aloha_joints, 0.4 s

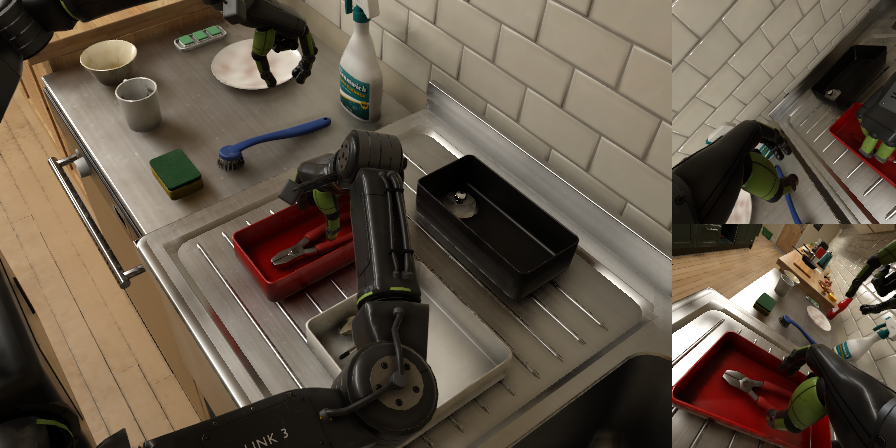R joints 79 10 -72 73 93 -67 -27, 506 98 964, -1 4 -100, 8 100 4, 58, tips 15 10 124, 24 83 126, 6 83 125, -10 40 66, -21 39 60. L joints 106 54 -84 93 83 -76 29, 557 262 1104, -1 0 -100, -98 20 1, 28, tips 16 -25 124, 24 -68 125, 6 -68 125, -10 -40 66, -21 -39 60. Torso joints 395. Camera 143 -501 1688, 38 57 -73, 83 -56 -2
[1.845, 0.940, -1.472, 1.622, 1.448, -1.323, 0.507, 0.29, 0.016, -0.025, 0.124, 0.024, -0.068, 0.125, 0.006, -0.068, 0.125, -0.010, -0.040, 0.066, -0.021, -0.039, 0.060, 1.382, 0.174, -1.253, 1.278, 1.614, -1.170, -0.470, 0.60, 0.015, 0.010, 0.124, 0.024, 0.083, 0.126, 0.006, 0.083, 0.125, -0.010, 0.040, 0.066, -0.021, 0.039, 0.060, 0.395]

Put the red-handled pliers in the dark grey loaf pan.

[1.846, 0.940, -1.472, 1.622, 1.448, -1.323, 0.507, 0.29, 0.015, -0.025, 0.124, 0.024, -0.068, 0.125, 0.006, -0.068, 0.126, -0.010, -0.040, 0.066, -0.021, -0.039, 0.060, 1.298, 0.173, -1.276, 1.261, 1.569, -1.111, -0.517, 0.57, 0.015, 0.012, 0.124, 0.023, 0.082, 0.125, 0.007, 0.082, 0.125, -0.010, 0.040, 0.067, -0.021, 0.039, 0.060, 0.395]
